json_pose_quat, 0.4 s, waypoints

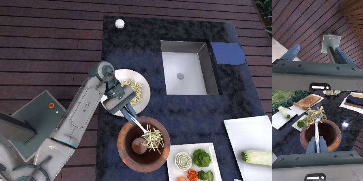R 413 -700 1226, -6 -83 -56, -100 8 -1, 12. L 450 377 1363, 0 0 -100, 0 -100 0, 110. Camera 268 -760 1840, 36 20 -91, 68 -73 11
{"right": {"position": [0.413, -0.700, 1.226], "rotation": [0.343, 0.597, -0.650, 0.322], "gripper": 0.012}, "left": {"position": [0.450, 0.377, 1.363], "rotation": [0.001, -1.000, 0.000, 0.001], "gripper": 0.110}}

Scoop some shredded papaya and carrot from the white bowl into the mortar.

{"right": {"position": [0.412, -0.700, 1.227], "rotation": [0.343, 0.596, -0.650, 0.323], "gripper": 0.000}, "left": {"position": [0.451, 0.377, 1.363], "rotation": [0.000, -1.000, 0.000, 0.000]}}
